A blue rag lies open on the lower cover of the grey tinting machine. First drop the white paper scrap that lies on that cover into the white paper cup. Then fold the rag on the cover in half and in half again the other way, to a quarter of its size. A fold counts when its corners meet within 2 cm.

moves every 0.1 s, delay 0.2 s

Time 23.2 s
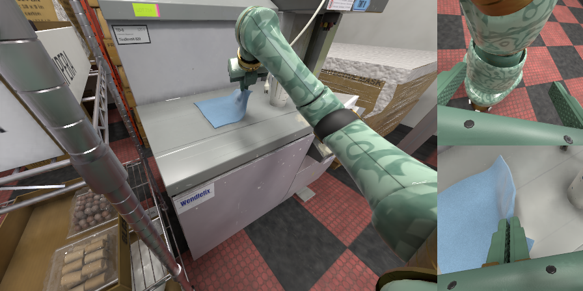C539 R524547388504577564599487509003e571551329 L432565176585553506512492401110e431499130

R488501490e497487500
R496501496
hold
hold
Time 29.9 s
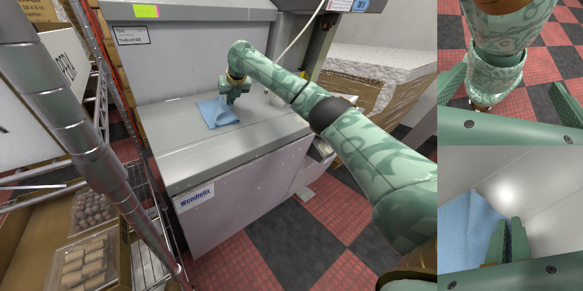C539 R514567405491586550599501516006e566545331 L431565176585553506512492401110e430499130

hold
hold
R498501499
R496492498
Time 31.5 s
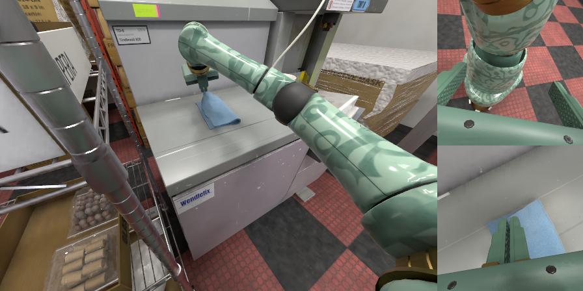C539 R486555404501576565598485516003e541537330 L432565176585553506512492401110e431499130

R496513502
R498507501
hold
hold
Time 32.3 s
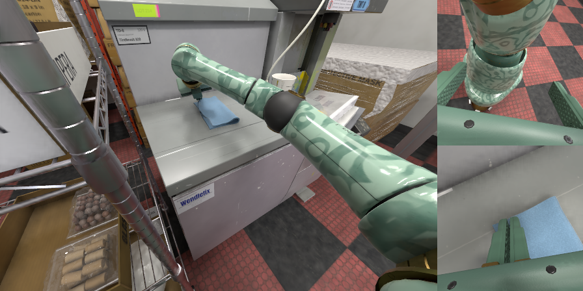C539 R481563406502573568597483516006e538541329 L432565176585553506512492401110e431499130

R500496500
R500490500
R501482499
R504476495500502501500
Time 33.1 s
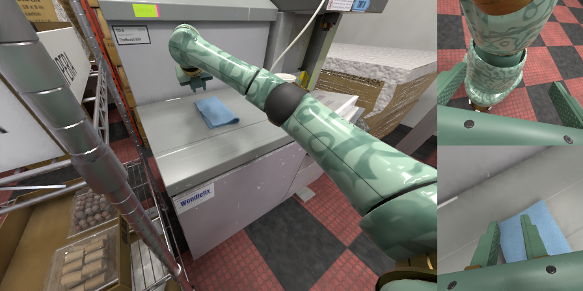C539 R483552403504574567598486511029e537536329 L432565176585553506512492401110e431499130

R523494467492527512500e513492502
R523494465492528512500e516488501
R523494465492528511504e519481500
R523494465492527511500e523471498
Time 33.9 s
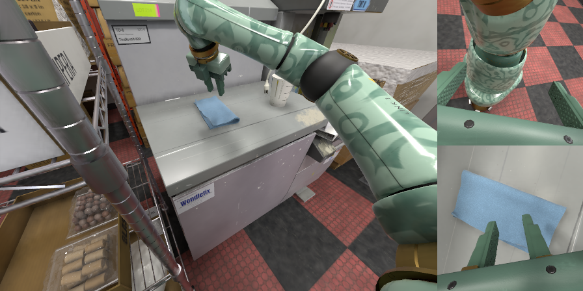C539 R501546375517589541579513440033e553522329 L432565176585553506512492401110e431499130

R521494465491527512503
R518495469492523510500
R514496476494518508500
R507498487496510504500
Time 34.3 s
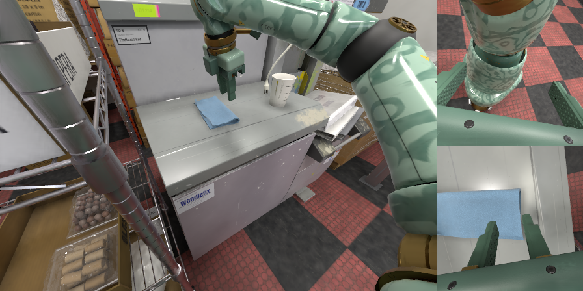C539 R509543360514596525548516414036e565512325 L432565176585553506512492401110e431499130

R503499495498504501500
hold
hold
hold
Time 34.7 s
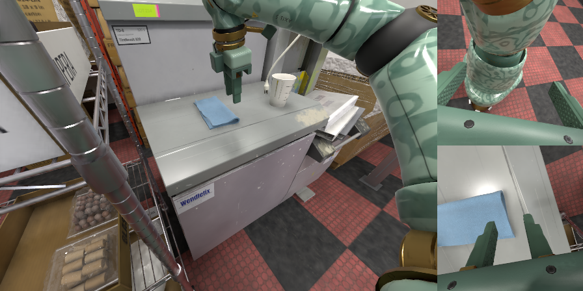C539 R511543356511598519536514408036e570508323 L432565176585553506512492401110e431499130

hold
R499509503
R497520507
R496532511
R495537512500500501500
R495537511
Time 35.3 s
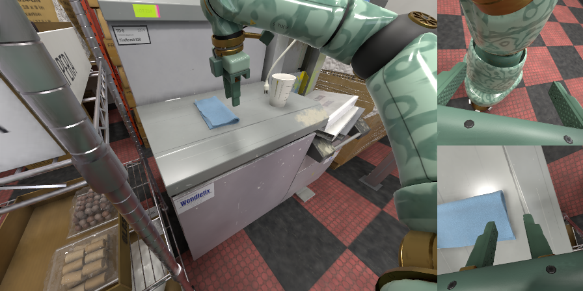C539 R511547357512598519536513408036e569511324 L432565176585553506512492401110e431499130

R496533509
R498525506
R499518502
R500512500
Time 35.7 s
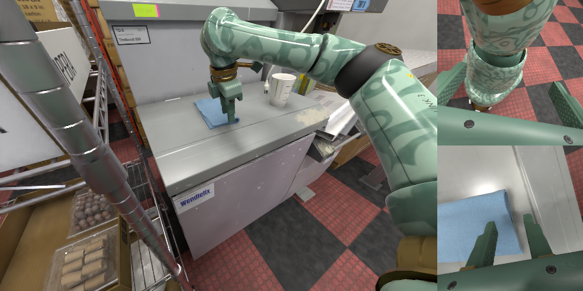C539 R509562362511598518535513407036e568521328 L432565176585553506512492401110e431499130

R500509499
hold
hold
hold
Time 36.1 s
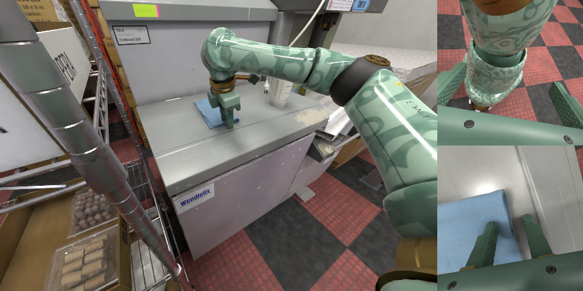C539 R508568363511598519535514407036e569524329 L432565176585553506512492401110e431499130

R500502500500500500493
R500502501500500500486
R500502502
R500501502500500500493
R499501502
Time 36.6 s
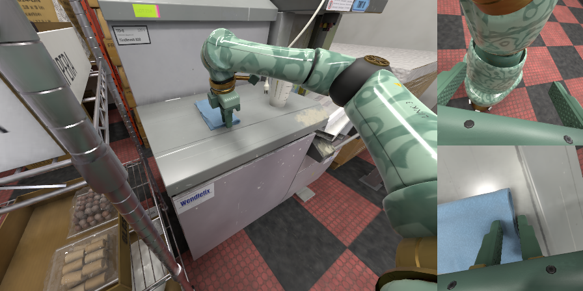C539 R508568363511598519535514408022e569525329 L432565176585553506512492401110e431499130

R499502502500500500494
hold
R500502502499500500495
hold
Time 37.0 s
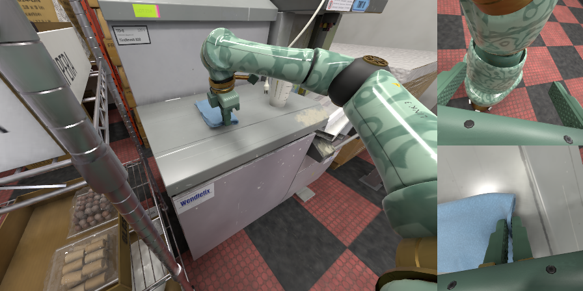C539 R508568364511598519535514408007e568525329 L432565176585553506512492401110e431499130

R500502502
hold
R500501501
R499493502501500500500
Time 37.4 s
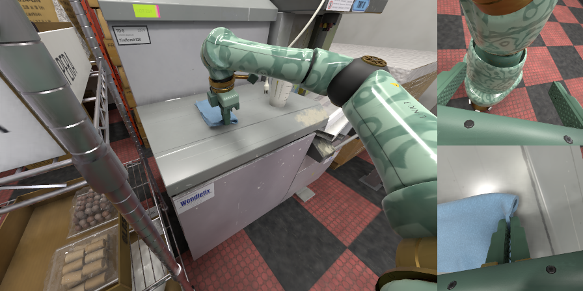C539 R508568364511598519535514407004e568525329 L432565176585553506512492401110e431499130

R498482505502500500500
R496470511503500501500
R494464516505500502500
R490465521507500503500
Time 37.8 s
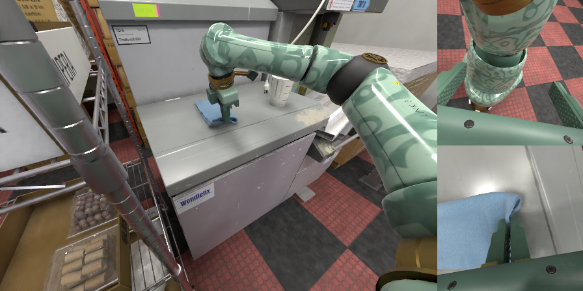C539 R507566365511598519535514408004e567523328 L432565176585553506512492401110e431499130

R488469527509500503500
R486474532511500503500
R485481535512499504500
R486490532511499504500
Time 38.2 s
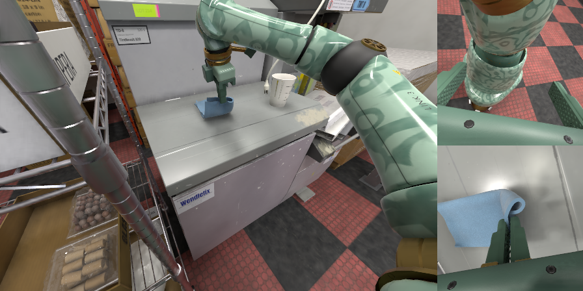C539 R503551374507596527535523409004e560518328 L432565176585553506512492401110e431499130

R489496526509500504500
R494499515506500502500
hold
hold
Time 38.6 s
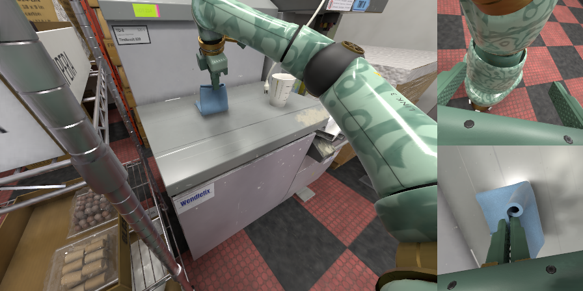C539 R498546387503592540533537413004e553519328 L432565176585553506512492401110e431499130

R500499500501500501500
hold
hold
hold
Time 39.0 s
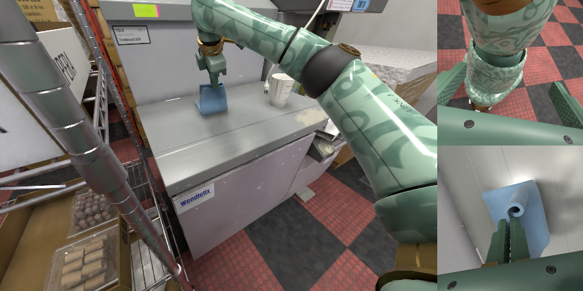C539 R497546389502591542533539414004e552520328 L432565176585553506512492401110e431499130

hold
hold
R497504508503500501500
R493509516507500502500
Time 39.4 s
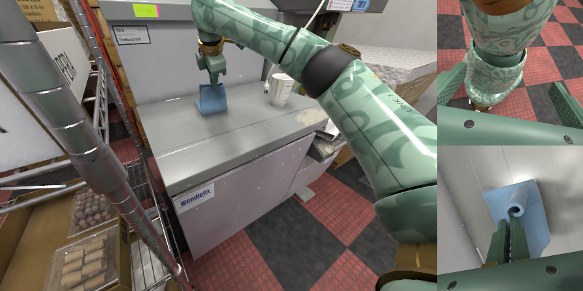C539 R497546389502590543533540414004e552520328 L432565176585553506512492401110e431499130

R490518521508500503500
R490524521508499504500
R493526516507499503500
R496523510505499502500
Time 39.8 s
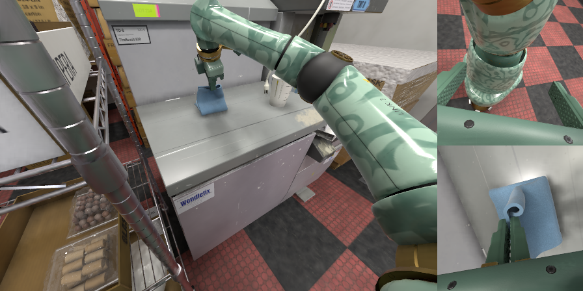C539 R496549393501588547532545416004e551524329 L432565176585553506512492401110e431499130

R498518505503500501500
R499512502
R500506501
R500501500
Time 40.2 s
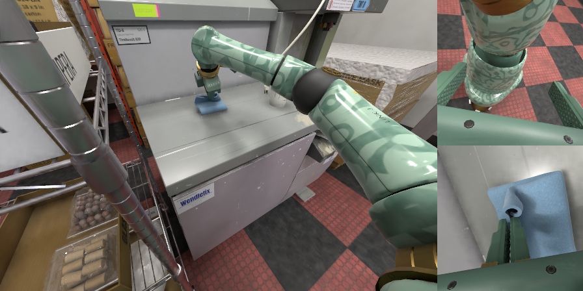C539 R493560400498584554531552421004e552530330 L432565176585553506512492401110e431499130

hold
hold
hold
R499498502
R499498504
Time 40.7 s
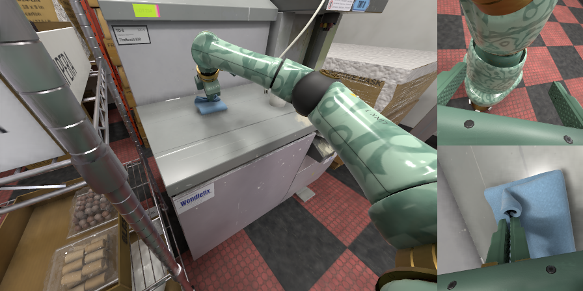C539 R493561400498584555531553421004e552531330 L432565176585553506512492401110e431499130

R498499504
R499500504501500500514
R499499504
R498497505500500500527
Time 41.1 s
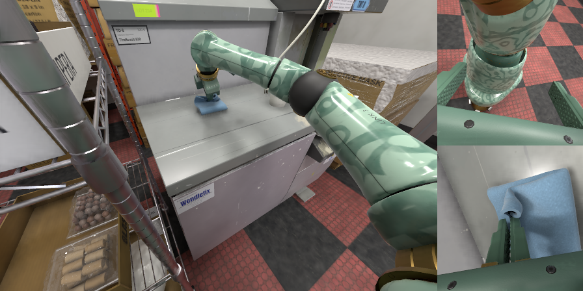C539 R492561402498584554530552420004e550531330 L432565176585553506512492401110e431499130

R498495505
R498495504
R499497503
hold
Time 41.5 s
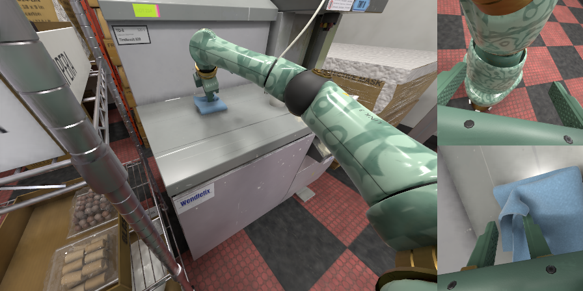C539 R491560404498584554531552420034e547530330 L432565176585553506512492401110e431499130

hold
hold
hold
R501490499
R501480499
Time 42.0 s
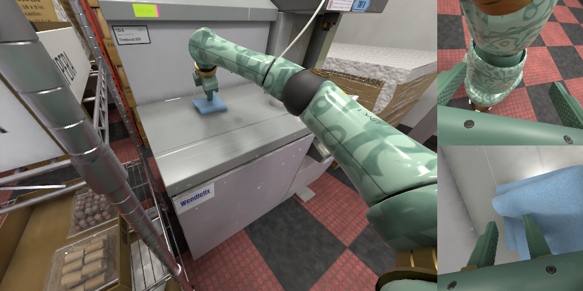C539 R491560404498584555531553421034e546530330 L432565176585553506512492401110e431499130

R503470496
R509467491499499499500
R521469479497496497500
R532475468494494495500
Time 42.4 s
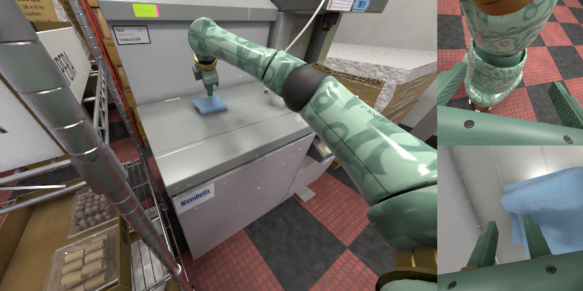C539 R492553404498584555531553421034e545527329 L432565176585553506512492401110e431499130

R538479462493493493500
R539481461492493493500
R539482460492493493500
R539482460492493493500
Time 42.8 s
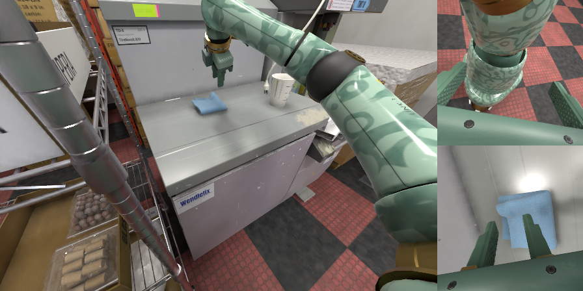C539 R503542392499587549540546421034e558522329 L431565176585553506512492401110e431499130

R540482460492493493500
R540481460492493493500
R540481460492493493500
R538482461492494493500
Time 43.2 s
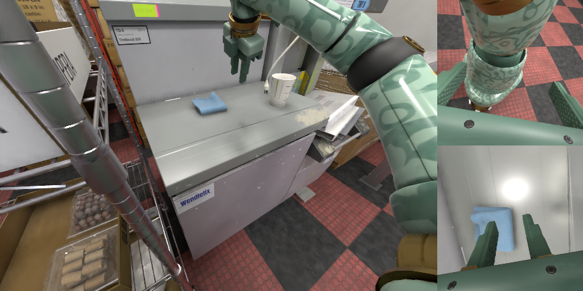C539 R519534375502591541552534422034e575516325 L432565176585553506512492401110e431499130

R533485466492495493500
R526488473494496495500
R515493485496498497500
R506498494
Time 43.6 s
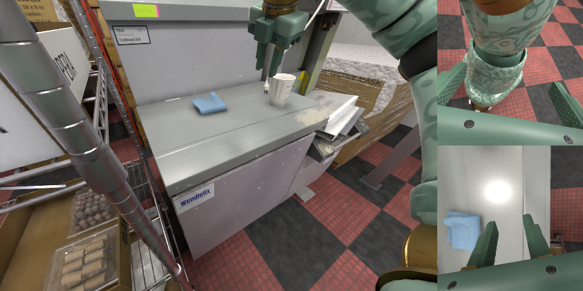C539 R532527361506594534561523425034e588509317 L432565176585553506512492401110e431499130

hold
hold
R490504506501493498500e494500503
R478509513503485496500
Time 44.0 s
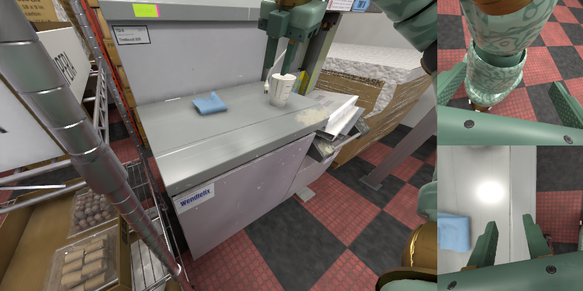C539 R537525356508595530564517426034e590507314 L432565176585553506512492401110e431499130

R466514520504479493500
R460517524505475492497e471514519
R457519525506472492500
R456519525506471493500
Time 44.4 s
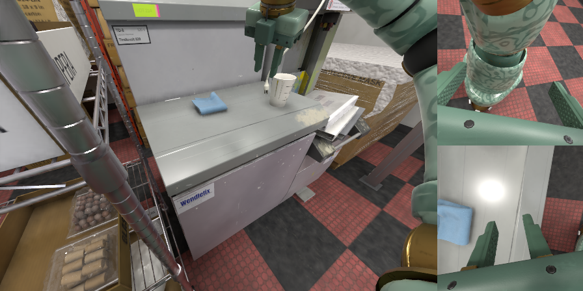C539 R529528361508594534578516439034e584509318 L432565176584553506512492401110e431499130

R455519525506472492500
R455519525507472492500
R455519525507472492500
R456518525506472493497
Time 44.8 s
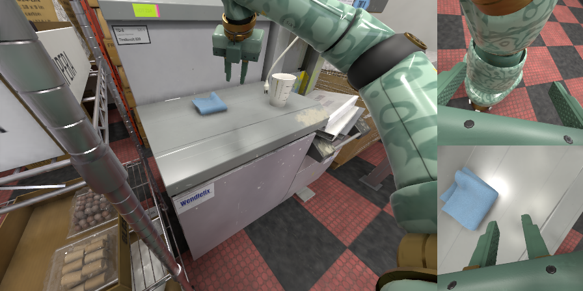C539 R511536372504590543597508475031e570517326 L432565176584553506512492401110e431499130

R455518524506471493500
R456518523507472492500
R462515520506476493500
R471511516505482495500
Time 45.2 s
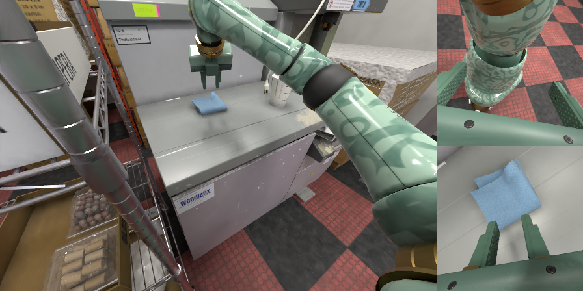C539 R493544382494586550599497516031e555529330 L432565176584553506512492401110e431499130

R484506509504490498500
R494502503502496500500
hold
R501499500
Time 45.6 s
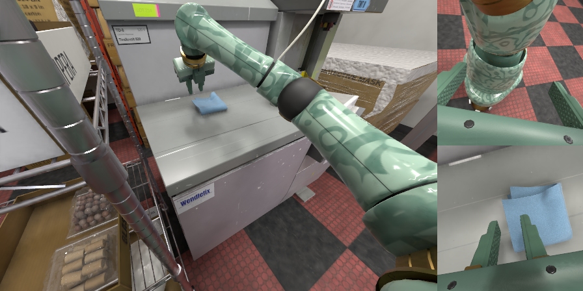C539 R480549389487584553591488541028e544534330 L432565176585553506512492401110e431499130

hold
hold
R497505505501499499500
R494511510501499498500
